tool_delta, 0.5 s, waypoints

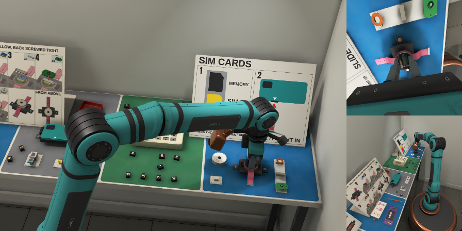R 295 1273 1113, 0 100 0, -10 0 -100, 24. Camera 1312, 1 69 72, 100 -2 0

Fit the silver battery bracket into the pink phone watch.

R499500499500501500494
